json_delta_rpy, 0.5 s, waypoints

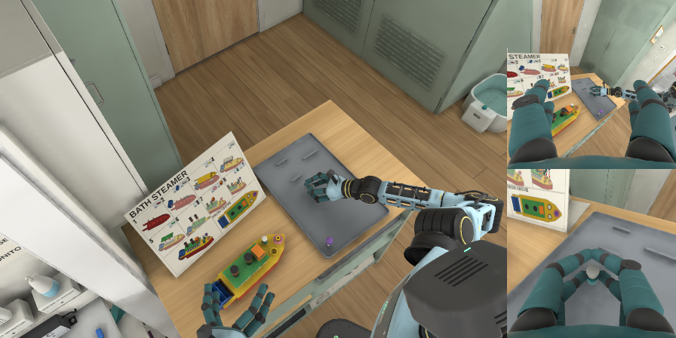R 429 -429 63, 87 3 -50, 4 -100 0, 0, tips 19 -5 130, 19 6 131, -19 16 131, -19 -13 131. L 415 72 423, 25 -95 -18, -87 -30 38, 112, tips 19 66 131, 19 -66 131, -19 -66 131, -19 66 131. Base. Camera 254 215 1241, 28 -45 -85, -89 -45 -6

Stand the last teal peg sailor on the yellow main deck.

{"right": {"position": {"x": 15.2, "y": 186.5, "z": 54.4}, "rotation": {"roll": 0.0, "pitch": -0.3, "yaw": 32.4}, "thumb": {"thumb_x": 0.0, "thumb_y": 9.1, "thumb_z": -4.5}, "index": {"index_x": 0.0, "index_y": -14.1, "index_z": -7.5}, "middle": {"middle_x": 0.0, "middle_y": -14.0, "middle_z": -5.5}, "ring": {"ring_x": 0.0, "ring_y": 13.0, "ring_z": -6.3}}, "left": {"position": {"x": 0.1, "y": 0.3, "z": 0.0}, "rotation": {"roll": 0.0, "pitch": -0.1, "yaw": 0.0}}, "base": {"forward": -0.1, "left": 0.2, "turn_left": 0.0}}
